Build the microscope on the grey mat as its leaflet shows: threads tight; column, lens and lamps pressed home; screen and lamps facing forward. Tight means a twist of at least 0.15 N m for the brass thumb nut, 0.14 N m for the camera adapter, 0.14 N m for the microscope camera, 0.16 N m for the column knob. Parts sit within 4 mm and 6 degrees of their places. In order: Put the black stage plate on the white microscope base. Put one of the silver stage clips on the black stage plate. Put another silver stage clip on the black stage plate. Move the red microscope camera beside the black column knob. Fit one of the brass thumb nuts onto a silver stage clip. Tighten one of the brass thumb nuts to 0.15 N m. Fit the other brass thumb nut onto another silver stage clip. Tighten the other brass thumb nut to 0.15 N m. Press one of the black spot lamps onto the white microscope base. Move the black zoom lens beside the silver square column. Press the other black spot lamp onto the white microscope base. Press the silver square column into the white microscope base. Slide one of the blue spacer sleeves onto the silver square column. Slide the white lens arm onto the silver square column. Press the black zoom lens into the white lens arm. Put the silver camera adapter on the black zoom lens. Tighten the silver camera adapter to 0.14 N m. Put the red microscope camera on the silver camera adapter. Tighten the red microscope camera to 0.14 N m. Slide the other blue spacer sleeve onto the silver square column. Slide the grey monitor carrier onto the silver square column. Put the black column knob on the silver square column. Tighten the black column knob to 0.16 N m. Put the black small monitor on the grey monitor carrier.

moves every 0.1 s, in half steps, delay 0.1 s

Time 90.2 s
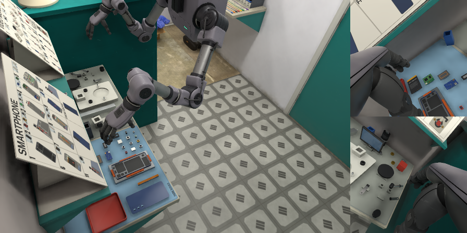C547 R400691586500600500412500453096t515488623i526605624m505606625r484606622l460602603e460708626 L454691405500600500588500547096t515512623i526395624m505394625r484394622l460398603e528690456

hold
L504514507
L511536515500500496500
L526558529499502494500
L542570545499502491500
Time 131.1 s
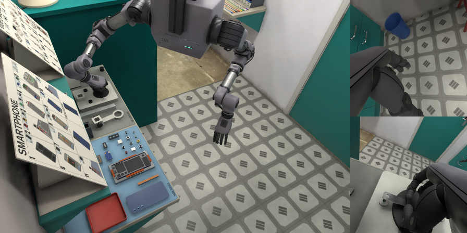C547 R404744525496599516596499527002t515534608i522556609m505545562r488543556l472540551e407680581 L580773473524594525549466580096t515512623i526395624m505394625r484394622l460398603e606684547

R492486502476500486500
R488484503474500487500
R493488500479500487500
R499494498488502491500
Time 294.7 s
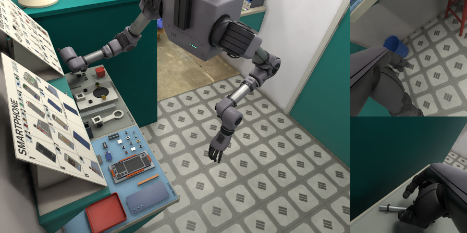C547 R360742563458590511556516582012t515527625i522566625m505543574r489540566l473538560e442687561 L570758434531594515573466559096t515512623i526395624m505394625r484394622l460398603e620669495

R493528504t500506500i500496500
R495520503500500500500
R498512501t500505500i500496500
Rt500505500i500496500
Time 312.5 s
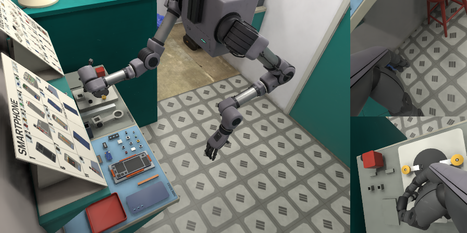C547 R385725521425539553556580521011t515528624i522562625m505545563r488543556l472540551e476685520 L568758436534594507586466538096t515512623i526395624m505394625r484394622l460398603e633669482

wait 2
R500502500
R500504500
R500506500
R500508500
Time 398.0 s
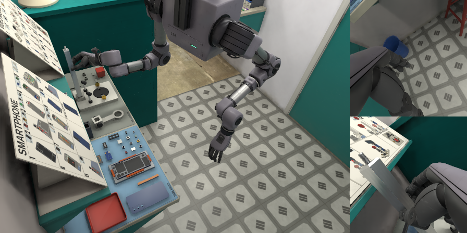C547 R381692508419540457453500588018t514528624i522561626m505561625r488543555l472540551e491701554 L570758434531594515573466559096t515512623i526395624m505394625r484394622l460398603e620669495

R500506500
R500506500
R500506500
R500508500
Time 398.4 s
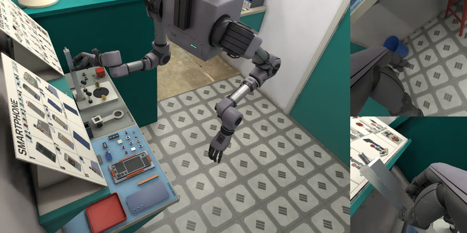C547 R381693508419540457453500588018t514528624i522561626m505561625r488543555l472540551e491701554 L570758434531594515573466559096t515512623i526395624m505394625r484394622l460398603e620669495

R499508498
R499508498
R499508498502500499500
R500510500
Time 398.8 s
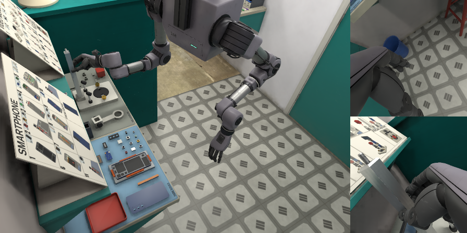C547 R381695508419541457453500588018t514528624i522561626m505561625r488543555l472540551e491701554 L570758434531594515573466559096t515512623i526395624m505394625r484394622l460398603e620669495

R500510500
R500510500
R500510500
R500508500t505530488m500483491
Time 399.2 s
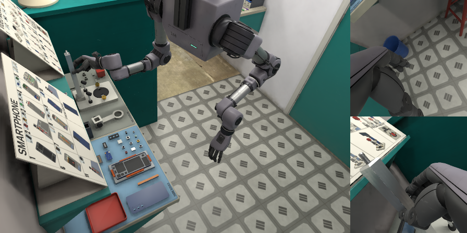C547 R381698508420541457453500588018t514528624i522561626m505561625r488543555l472540551e492701555 L570758434531594515573466559096t515512623i526395624m505394625r484394622l460398603e620669495

R500508500
R500508500
R500510500
R500510500
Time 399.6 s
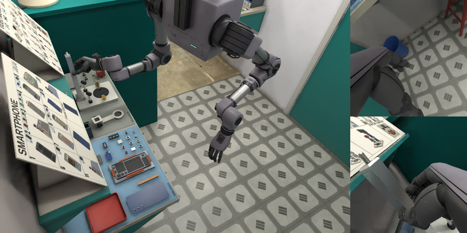C547 R381700508419541457453499588018t515528624i522561626m505561625r488543555l472540551e492701555 L570758434531594515573466559096t515512623i526395624m505394625r484394622l460398603e620669495

R500508500
R503508501
R503508501
R500500500500500500500
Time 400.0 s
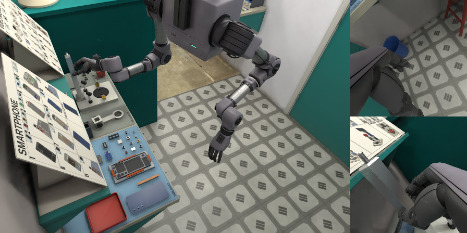C547 R381700508419541457453499588018t516528624i522561626m505561625r488543555l472540551e493701555 L570758434531594515573466559096t515512623i526395624m505394625r484394622l460398603e620669495

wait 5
R503498501t503525492i499489497m500487494
Rt501510498i500496499m500495498
Rt500499500i500500499m500500499
Ri500501500m500501500
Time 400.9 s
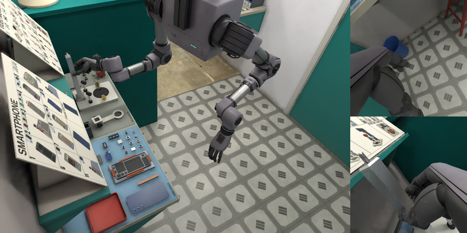C547 R381700508419541457453499588020t515527624i522562626m505562625r488543555l472540551e493701555 L570758434531594515573466559096t515512623i526395624m505394625r484394622l460398603e620669495

hold
Rt500500499i500501500m500501500
R503500501t500498500i500502500m500502500
R506498503t500494499i501508499m500507499r500499503l500499502
R514494508t500492500i501510499m500509499r500498506l501498505
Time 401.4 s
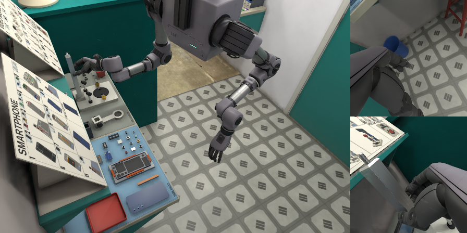C547 R382700508419541457453499588025t515525624i522565626m505565625r488543556l472540551e493701556 L570758434531594515573466559096t515512623i526395624m505394625r484394622l460398603e620669495

R523490512t500495500i501508500m500508500r500497507l501497506
R527486515t500499501r500498506l500498505
R529486514r500500505l500500504
R517490509r500500503
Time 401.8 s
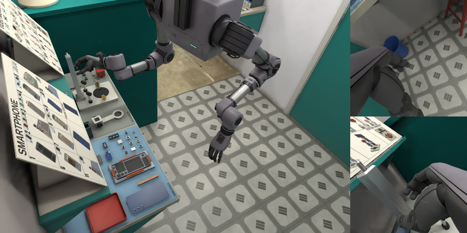C547 R387698511419541457453499588040t515519624i523574626m505573625r489540563l473537557e499700558 L570758434531594515573466559096t515512623i526395624m505394625r484394622l460398603e620669495

Ri500499500
R500500500r500500501l500500501
hold
R502498499t500499500i500501500m500501500
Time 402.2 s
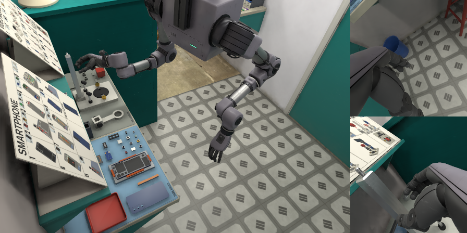C547 R388697512419541457453499588039t515520625i523573626m505573625r489540566l473538559e500700558 L570758434531594515573466559096t515512623i526395624m505394625r484394622l460398603e620669495

R511484498494496501500t500495500i500505500m500505500
R523470496489490504500t500494500i501506500m500506500
R538468490485482506500
R546472480484472509500
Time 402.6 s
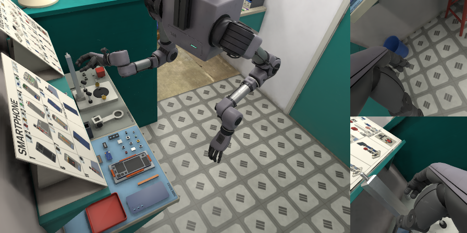C547 R392692511421537451448503586048t515516625i523578626m505578625r489540566l473538559e505698561 L570758434531594515573466559096t515512623i526395624m505394625r484394622l460398603e620669495

R544480468492466509500
R533486460502466511500
R521494456512468514500
R513500454518470515500
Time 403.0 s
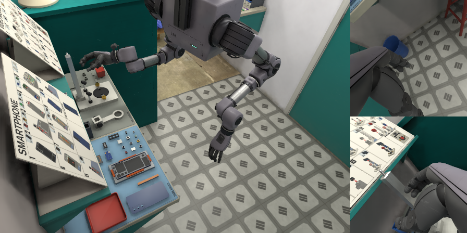C547 R401688503432530432430501571050t515514625i523579626m505580625r489540566l473538559e513695564 L570758434531594515573466559096t515512623i526395624m505394625r484394622l460398603e620669495

R506504455522472515500
R500506456527474515500
R495510455530476515500
R491512457528480516500
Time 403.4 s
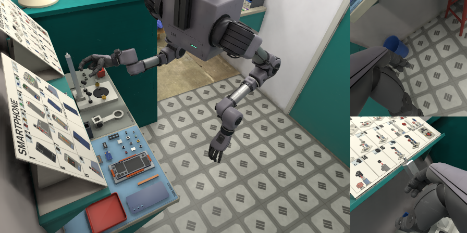C547 R402689492443536426418481554050t515514625i523579626m505580625r489540566l473538559e512696562 L570758434531594515573466559096t515512623i526395624m505394625r484394622l460398603e620669495

R491514457529482518500
R488514459531484517500
R485516458530484515500
R480518454531484517500
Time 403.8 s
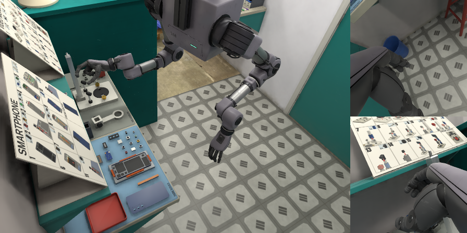C547 R400693483448546428416460536050t515514625i523579626m505580625r489540566l473538559e507699556 L570758434531594515573466559096t515512623i526395624m505394625r484394622l460398603e620669495

R476520454531486517500
R472522451531488517500
R466524448532490516500
R458528443531490514500
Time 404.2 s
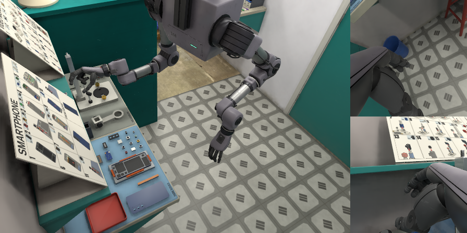C547 R394698472448555435420442516050t515514625i523579626m505580625r489540566l473538559e500702547 L570758434531594515573466559096t515512623i526395624m505394625r484394622l460398603e620669495

R449534435531492510500
R439542429530496504500
R437546426521502493500
R442550427512508481500
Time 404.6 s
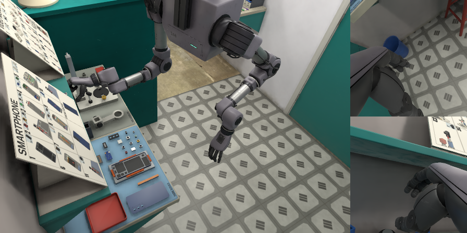C547 R382706458447566446423436498050t515514625i523579626m505580625r489540566l473538559e488703531 L570758434531594515573466559096t515512623i526395624m505394625r484394622l460398603e620669495

R452552428504512470500
R466550432498512464500
R481544439495512464500
R491542445494514462500
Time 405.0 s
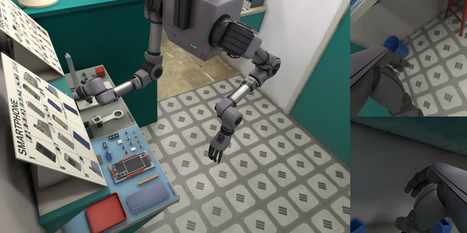C547 R373718443459577451411455503050t515514625i523579626m505580625r489540566l473538559e478699513 L570758434531594515573466559096t515512623i526395624m505394625r484394622l460398603e620669495

R500538447493512465500
R507536448493512465500
R515534450492512463500
R517530453494512466500
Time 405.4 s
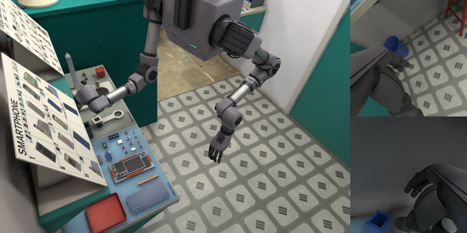C547 R374726431477583449403481514050t515514625i523579626m505580625r489540566l473538559e473694502 L570758434531594515573466559096t515512623i526395624m505394625r484394622l460398603e620669495

R516526463497510474500
R511522475498508480500
R507514489
hold
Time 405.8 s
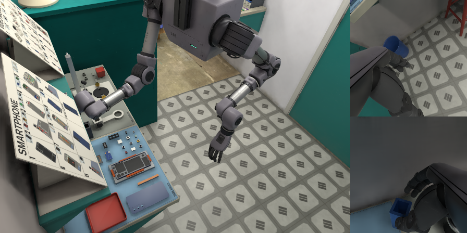C547 R378732424489585448402500521050t515514625i523579626m505580625r489540566l473538559e470691496 L570758434531594515573466559096t515512623i526395624m505394625r484394622l460398603e620669495

hold
hold
R499508498
R500516496499498498500
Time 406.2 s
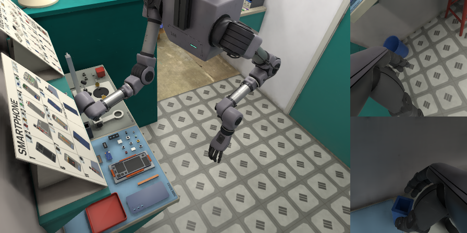C547 R378733424489585448402500521050t515514625i523579626m505580625r489540566l473538559e470691496 L570758434531594515573466559096t515512623i526395624m505394625r484394622l460398603e620669495

R499518494
R498516497t500504500i500498500m500498500
R498510497t500507500i500495500m500495500
R499506498
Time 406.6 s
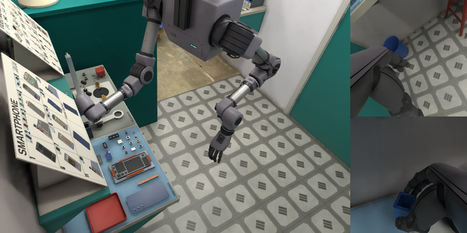C547 R378736423490585448402501520045t515517625i523577626m505578625r489540566l473538559e469690496 L570758434531594515573466559096t515512623i526395624m505394625r484394622l460398603e620669495

Rt500505500i499494500m500495500
R500502500t500505500i499494500m500495500
Ri499494500m500495500
Rt500505500i499494500m500495500
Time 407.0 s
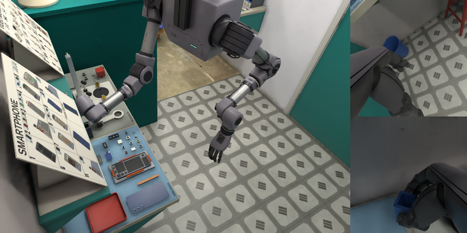C547 R378737422490585448402501520034t515523625i523571626m505572625r489540566l473538559e469690496 L570758434531594515573466559096t515512623i526395624m505394625r484394622l460398603e620669495

Rt500502499i500498499m500499500
Rt501514497i499493498m500495498r500500499l500500499
Rt502525492i499488496m500490496r500500497l500500497
Rt503532489i499484496m500486495
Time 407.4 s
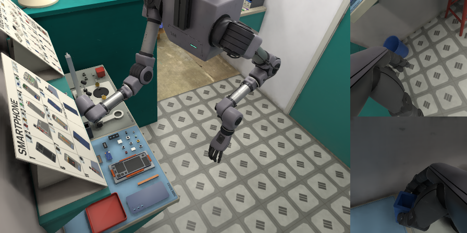C547 R378737422490585448402501520031t515524624i523570625m505570625r489540565l473538558e469690496 L570758434531594515573466559096t515512623i526395624m505394625r484394622l460398603e620669495

R500496500r500500497
R498478504500498504500i499483495m500486495r500500497l500500498
R493458511498498508500t504530489l500500498
R486450529495496519500r500500497l500500498
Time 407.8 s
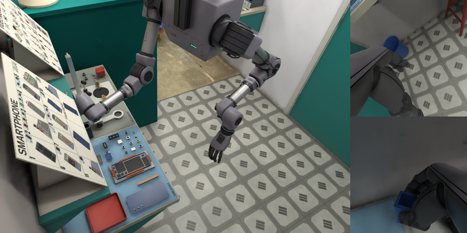C547 R377732423488584447402498519030t514525624i523570625m505570625r489540561l473538555e470691497 L570758434531594515573466559096t515512623i526395624m505394625r484394622l460398603e620669495

R479450544492494530500t505530489r500501497l500501498
R481454552494492534500
R486452556495492535500r500501497l500501498
R494452561495492535500
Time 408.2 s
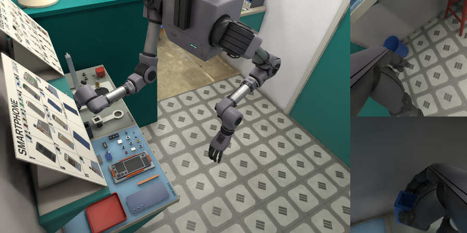C547 R373721434471577442404475515030t515525624i523570625m505570625r488541558l473539553e475697507 L570758434531594515573466559096t515512623i526395624m505394625r484394622l460398603e620669495

R499452567497492534500
R502454580503498529500r500501499l500501499
R503464586505504518500
R503482586508514502500
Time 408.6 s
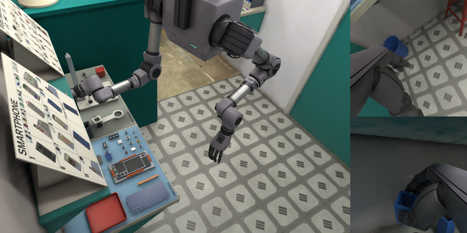C547 R372711451458570443411456512030t515525624i523570625m505570625r488542556l472540552e480701522 L570758434531594515573466559096t515512623i526395624m505394625r484394622l460398603e620669495

R504498583511522487500
R510510566508522477500
R518516552506522474500
R532518539504520470500
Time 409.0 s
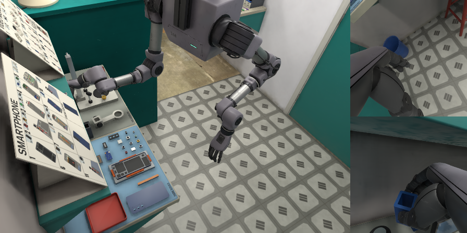C547 R375712467460579453409467524030t515525624i523570625m505570625r488542556l472540552e482702528 L570758434531594515573466559096t515512623i526395624m505394625r484394622l460398603e620669495

R545516534502518467500
R561510530496514465500
R570502529493512467500
R560496528496508477500
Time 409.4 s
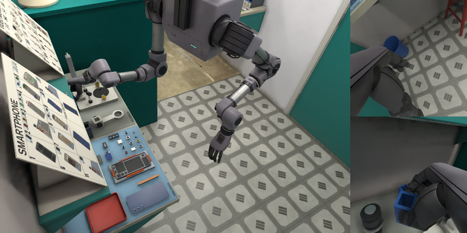C547 R388714474474585455407491535030t515525624i523570625m505570625r488542556l472540552e489703528 L570758434531594515573466559096t515512623i526395624m505394625r484394622l460398603e620669495

R541490523497504488500
R520492514499502494500
hold
hold
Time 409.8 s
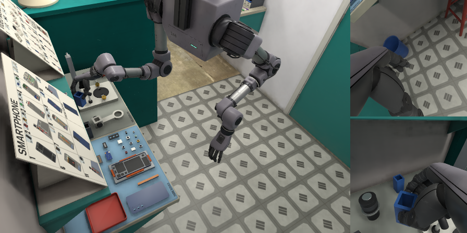C547 R393713477478586454407496537030t515525624i523570625m505570625r488542556l472540552e493702529 L570758434531594515573466559096t515512623i526395624m505394625r484394622l460398603e620669495

hold
hold
B496506496
B489515489
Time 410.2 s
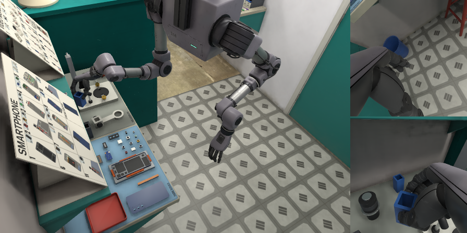C547 R393713478478586455407496537030t515525624i523570625m505570625r488542556l472540552e494702528 L570758434531594515574466558096t515512623i526395624m505394625r484394622l460398603e621669494

B482526481
B476536474
B471544468
B468548465
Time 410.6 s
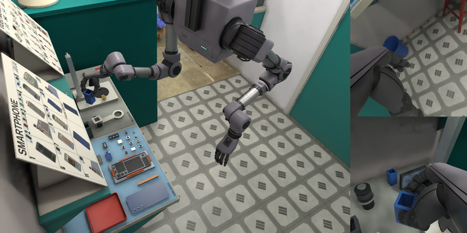C547 R409713484475586456410497544030t515525624i523570625m505570625r488542556l472540552e513702527 L582758427532594513578466553096t515512623i526395624m505394625r484394622l460398603e637669484

B466551463
B465551463
B466550463
B471544468
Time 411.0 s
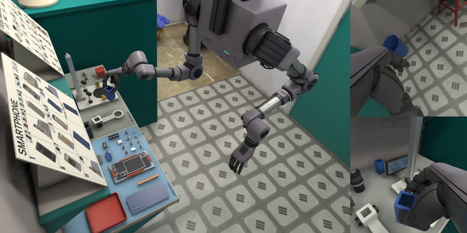C547 R435713491471586459416497554030t515525624i523570625m505570625r488542556l472540552e542702523 L600758415534594509583466544096t515512623i526395624m505394625r484394622l460398603e660669465

B475537473
B480529479
B487519486
hold
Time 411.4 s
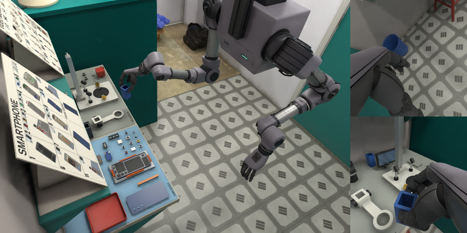C547 R450713494468586461420497559030t515525624i523570625m505570625r488542556l472540552e559702518 L610758407534594507586466538096t515512623i526395624m505394625r484394622l460398603e673669453

hold
hold
hold
hold
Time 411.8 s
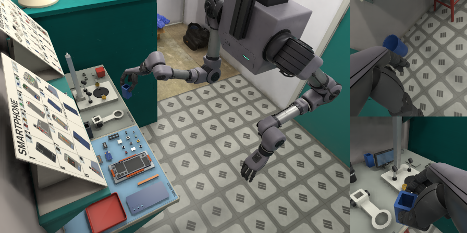C547 R449713494468586461420496559030t515525624i523570625m505570625r488542556l472540552e559702518 L609758407534594507586466538096t515512623i526395624m505394625r484394622l460398603e673669453

hold
hold
R488480500500502500500
R473460502500504500500
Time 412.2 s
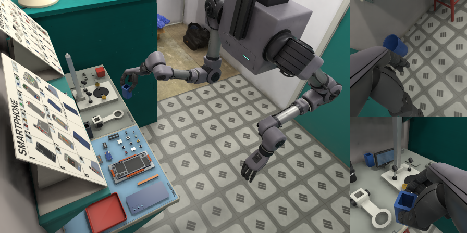C547 R449712494467586462420496560030t515525624i523570625m505570625r488542556l472540552e557702518 L609758407534594507586466538096t515512623i526395624m505394625r484394622l460398603e673669453

R448444507499510503500
R431440512499514503500
R423436514499516503500
R424434516502516503500
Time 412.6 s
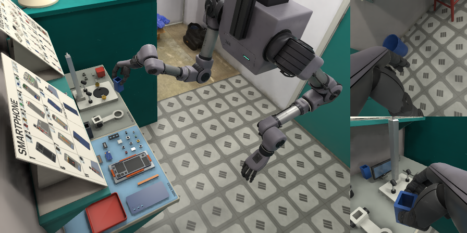C547 R435699497462585464426496567030t515525624i523570625m505570625r488542556l472540552e539701517 L609758407534594507586466538096t515512623i526395624m505394625r484394622l460398603e673669453

R430432519501516502500
R437428522501516502500
R440426523501516502500
R439422521501516502500
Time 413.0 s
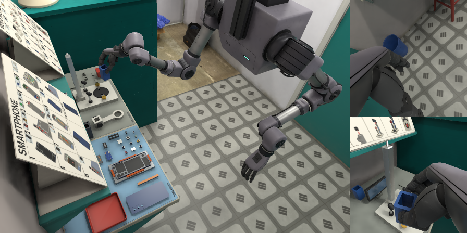C547 R420683501457585470435494576030t515525624i523570625m505570625r488542556l472540552e519694517 L609758407534594507586466538096t515512623i526395624m505394625r484394622l460398603e673669453

R439422519502514499500t505530490m500485494r500501500l500501499
R437420518501514497500
R432426514499514498500
R429430509499512498500
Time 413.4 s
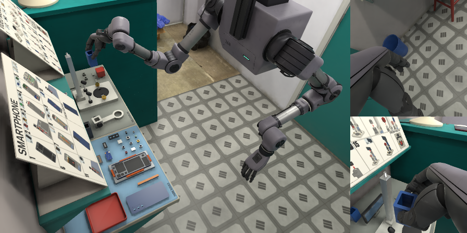C547 R406667505456586474443495582030t516525624i523570625m505570625r488543556l472541551e500682514 L609758407534594507586466538096t515512623i526395624m505394625r484394622l460398603e673669453

R425434506497512499500
R421438506496512500500
R414446508495512499500
R420460505495510499500
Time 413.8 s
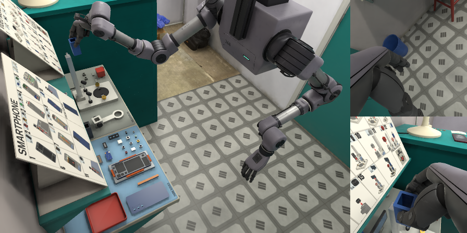C547 R388654507455586475450499587030t516525624i523570625m505570624r488543556l472541551e485664510 L609758407534594507586466538096t515512623i526395624m505394625r484394622l460398603e673669453

R446494503496506500500
R478524501
R496526500
R500510500
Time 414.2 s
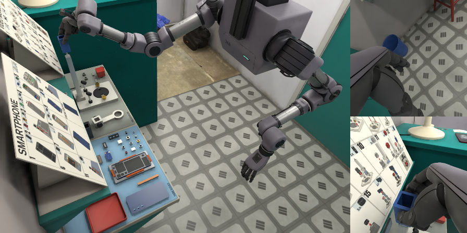C547 R381655507455586475453501588030t516525624i523570625m505570624r488543556l472541551e482658510 L609758407534594507586466538096t515512623i526395624m505394625r484394622l460398603e673669453

hold
Rt503531489m500486495
R502504499
R501514497499500503500
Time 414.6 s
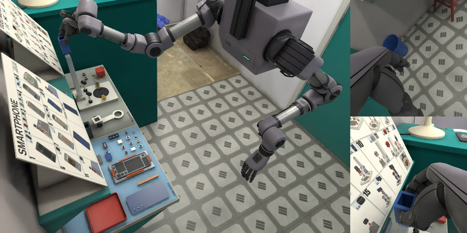C547 R381655507454585475453501588030t515525624i523570625m505570625r488543556l472541551e483659510 L609758407534594507586466538096t515512623i526395624m505394625r484394622l460398603e673669453

R501526497499498505500
R501524497499498505500
R502514499
R500506500
